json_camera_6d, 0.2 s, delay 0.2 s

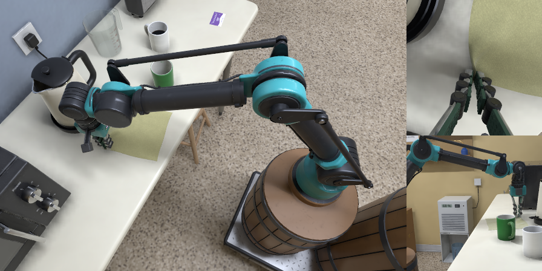R -324 31 932, -2 46 89, 98 19 -8, 7. Camera 1766, 2 -46 -89
{"arm": {"position": [-0.324, 0.031, 0.932], "rotation": [0.205, -0.865, 0.458, 0.978, 0.192, -0.075], "gripper": 0.007}}

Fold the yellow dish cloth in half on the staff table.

{"arm": {"position": [-0.321, 0.035, 0.938], "rotation": [0.205, -0.865, 0.458, 0.978, 0.195, -0.070], "gripper": 0.003}}
